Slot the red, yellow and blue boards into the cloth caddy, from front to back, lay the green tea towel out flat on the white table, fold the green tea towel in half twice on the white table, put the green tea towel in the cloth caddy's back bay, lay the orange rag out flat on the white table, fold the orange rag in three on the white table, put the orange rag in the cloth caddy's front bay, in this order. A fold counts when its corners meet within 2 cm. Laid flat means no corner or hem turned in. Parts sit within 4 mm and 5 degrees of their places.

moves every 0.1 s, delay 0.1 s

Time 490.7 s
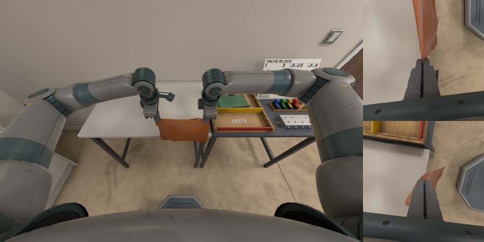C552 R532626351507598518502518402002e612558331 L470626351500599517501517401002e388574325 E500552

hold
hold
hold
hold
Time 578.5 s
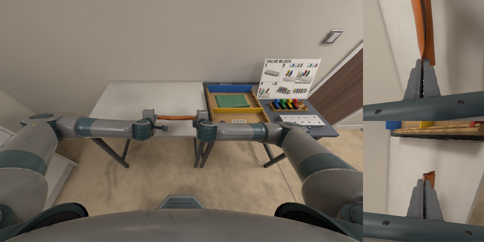C552 R526641372500563578501578437003e611604316 L461642373499564577501577436003e378589313 E500552

R499481527483500500500 L500480528483500499500
R498483525484500501500 L500482526484500499500
R498485519487500501500 L501485520487500499500
R498488513491500501500 L501489513491500499500
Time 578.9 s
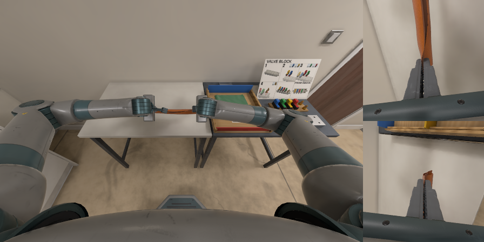C552 R526636381500576564501564424003e608594323 L460637382499577564501564423003e379579318 E500552

R499491507 L500493507
hold
R500497500499500500500 L500497500
hold
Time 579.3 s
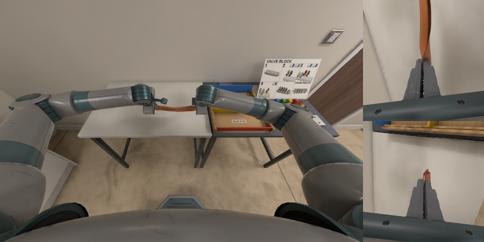C552 R525633385500581558501558419003e607590325 L460634386499582558501558418003e380575320 E500552

R501499500
hold
hold
L500499499499500500500
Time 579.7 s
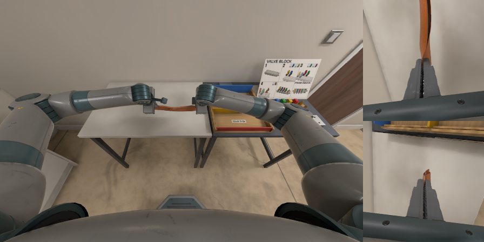C552 R525633385500582558501558418003e607590326 L460634386499582558501558418003e380575320 E500552

hold
hold
hold
B500498500
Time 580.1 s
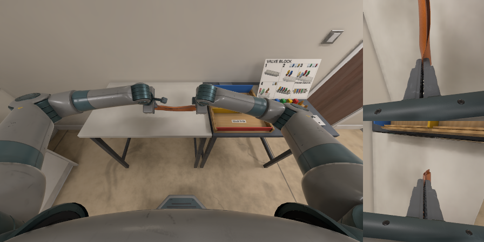C552 R525633385500582558501558418003e607590326 L460634386499582557501557418003e380575320 E500552

B500492500
B500483500
B500473500
B500464500
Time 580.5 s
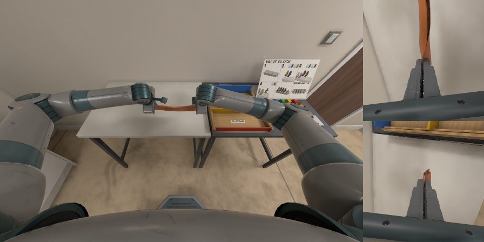C552 R526633385500582558501558418003e609590326 L461634386500582557502557418003e382575320 E500552

B500457499
B500450499
B500444500
B500439500
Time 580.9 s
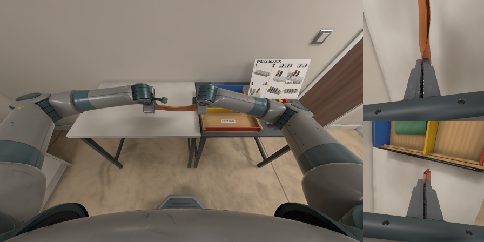C552 R526633385500582558501558418003e608590325 L461634386499582557501557418003e381575320 E500552

B500436499
B500433499
B500431499
B500431499
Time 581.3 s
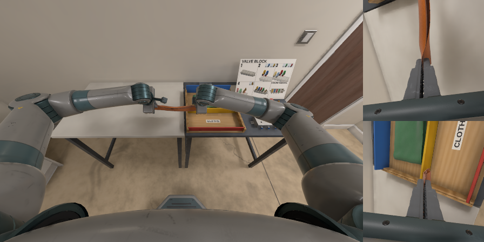C552 R525633385500582558501558418003e607590326 L460634386499582557501557418003e381575320 E500552

B500432499
B500435500
B501439500
B500443499
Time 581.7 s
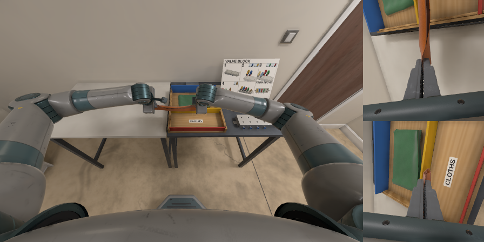C552 R525633385499582558501558418003e606590326 L460634386499582557501557418003e380575320 E500552

B500449499
B500456500
B500463500
B500471500
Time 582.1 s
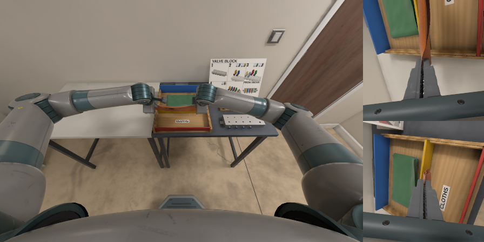C552 R525633385499582558501558418003e606590326 L460634386499582557501557418003e379575320 E500552

B500481500
B500490500
hold
hold
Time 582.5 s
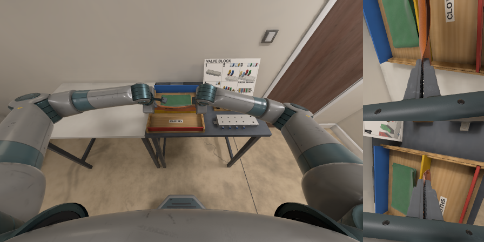C552 R525633385499582558501558418003e606590326 L460634386499582557501557418003e379575320 E500552

hold
hold
hold
R501502500 L501502501
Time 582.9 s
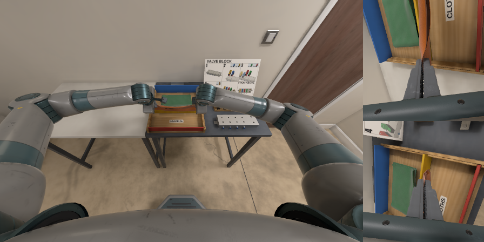C552 R525633385500582558501558418003e607590326 L460634386500582557501557418003e381575320 E500552

R500505502 L500505503
R499510505 L499511505
R498514508 L498514507
R499517510 L498516507
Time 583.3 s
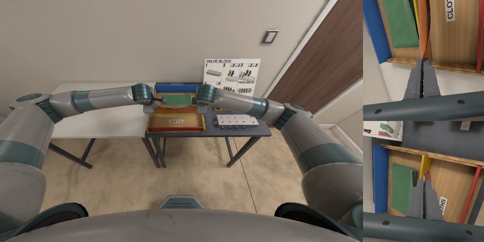C552 R525634386500582558501558418003e607591326 L460636387499582557501557418003e381576320 E500552

R499519510 L499517508
R499519510500499500500 L499518508501500500500
R499520510 L500519508
R499520509 L500521507
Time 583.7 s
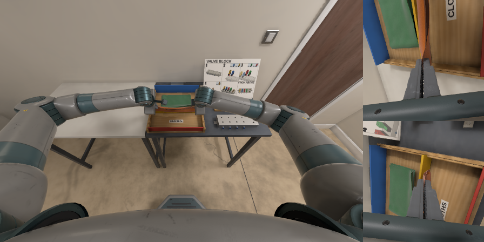C552 R525640389500582558501558418003e605593325 L460641390499582557501557418003e382578320 E500552

R499521507 L500523505
R500521503 L500523502
R500522498 L500522499
R501521494 L500521495
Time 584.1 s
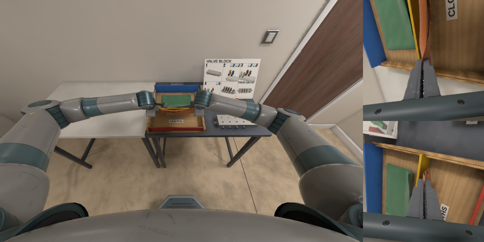C552 R524647392499582558501558418003e604596324 L460649392499582557501557418003e383582319 E500552

R501521490 L500519492
R501520487499500500500 L501517488499500500500
R501519484 L501516486
R500518484498500500500 L500514485
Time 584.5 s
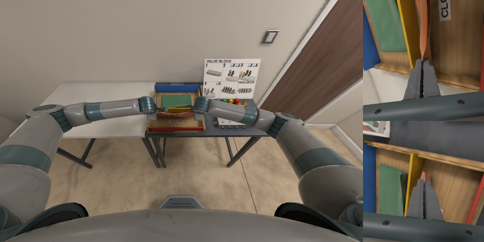C552 R524654390499582557502557418003e605600322 L460655390499582557501557418003e383586318 E500552

R500518483 L500514484498500500500
R500518484 L499515485e501506498
R500518485499500500500 L500516485
R501518485498500500500 L499517486499500500500
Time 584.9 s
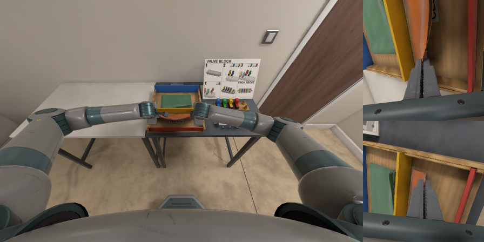C552 R524660385499583556502556417003e605604319 L460660386499583556501556417003e383589316 E500552

R500517486 L499517486499500500500
R500515488 L500514488
R500512491 L501511490499500500500
R500508494 L501506494
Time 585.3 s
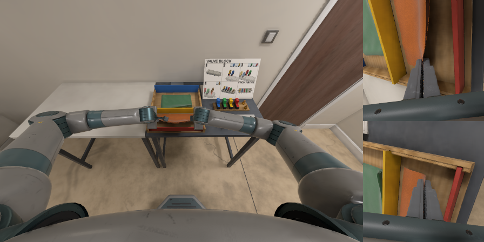C552 R524666381499584555502555416003e605607317 L459666382499583555501555417003e382591315 E500552

L501503496
hold
R500500499
hold
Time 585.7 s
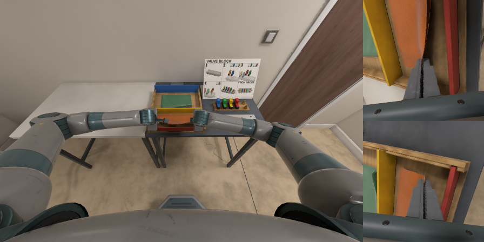C552 R524668380499583555502555417003e605608316 L459667380499584555502555416003e382592314 E500552

hold
R500497498499500500517 L501496498499500500517
R500494497 L501493497
R500489495498500501500 L501489495
R501486494e503490504 L501486493499500501500
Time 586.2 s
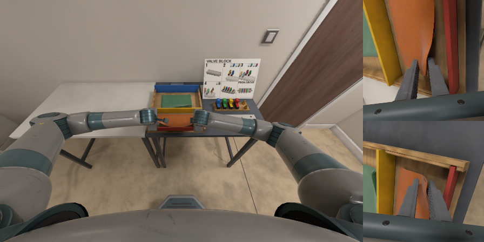C552 R524668380499584554502554416020e605608316 L460667380499584554502554416020e382592314 E500552

R502484494498500500500 L501483492498500501500
R502484494498500500500 L501482492498500500500
R501484493497500500500 L500483493497500500500
R501483493497500500500 L499484493497500500500
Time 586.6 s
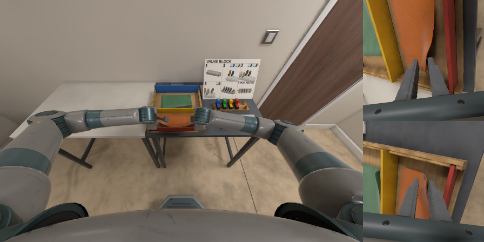C552 R525664378499585553501553415020e607605318 L460663378499585553501553415020e382590315 E500552

R501482495496500500500 L499484495496500500500
R500483496495500500500 L499484496495500500500
R500483497494500500500 L499484496494499500500
R500484497493500500500 L500484496493500500500
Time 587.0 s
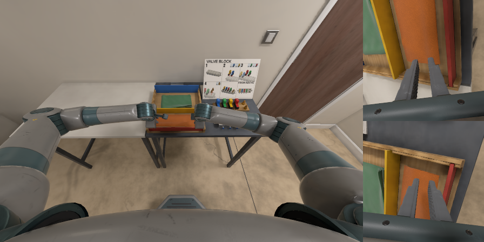C552 R525659376499587549501549413020e607602319 L460658377499587549501549413020e381587316 E500552

R500484497494500500500 L501485496494500500500
R500486496495500500500 L501487497495500500500
L501491497
hold
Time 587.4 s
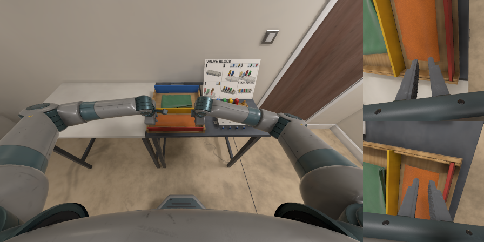C552 R525654376499590543501543410020e606599321 L460654376499590543502543410020e381583317 E500552

hold
hold
hold
R501499501498499501500 L499499501498500499500
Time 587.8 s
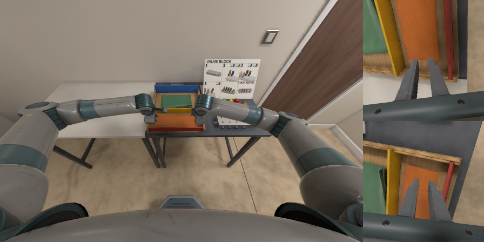C552 R525653375499591542501542409020e606598322 L460652375499591542502542409020e381582318 E500552

R502500503496499503500 L498500503496501497500
R504500508493499506500 L496500508493501494500
R506502512489498508500 L495501512490502492500
R507502516487498510500 L494501516487502489500
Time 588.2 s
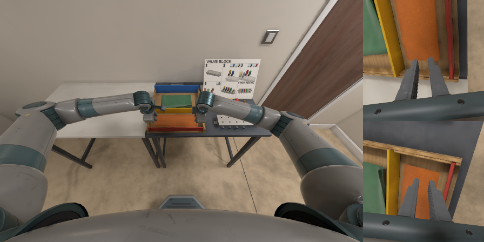C552 R525653377495593537501537407020e607598322 L459653377503593538502538407020e380582318 E500552

R508502518486497511500 L493502517486503488500
R507501518485497512500 L493502517486503487500
R506500518485497512500 L492502516486503487500
R506499517486497512500 L492502516486503487500
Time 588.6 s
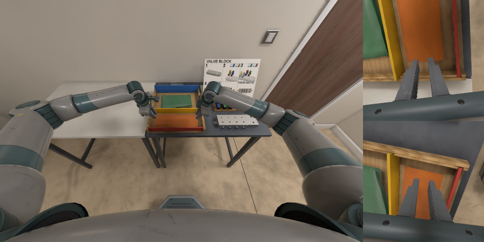C552 R528654383484596522501522402020e610595322 L457654382516596523503522403020e378580317 E500552

R506499516487497512500 L492501515487503488500
R505498513489498510500 L494500512489502490500
R504497510492499508500 L496499509492501493500
R503498506
